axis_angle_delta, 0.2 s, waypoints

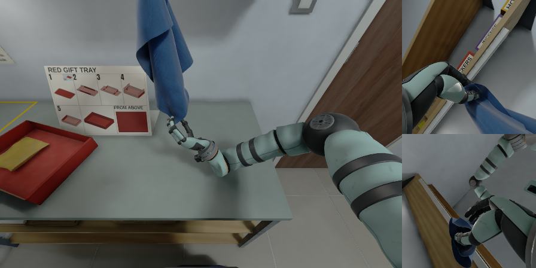R 518 73 1010, 74 48 47, -68 48 55, 37, tips 13 15 105, 18 64 105, 4 64 105. L 548 71 1357, 76 10 -64, -64 6 -76, 0, tips 13 -30 105, 19 -41 105, 4 -42 106. Base. Head 0 36. Camera 178 0 1315, 68 0 -73, 0 -100 0

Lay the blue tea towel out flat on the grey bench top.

right position: 0.1 -0.1 0.1; gripper: 2.8; thumb: 0.0 0.5 0.0; index: 0.0 -0.5 0.0; middle: 0.0 -0.5 0.0
left position: 0.0 0.0 0.0; gripper: 0.0; thumb: 0.2 -2.3 -0.9; index: -0.3 1.6 -0.8; middle: 0.0 0.9 -0.5
base: 0.0 0.0 0.0
head: 0.1 0.1
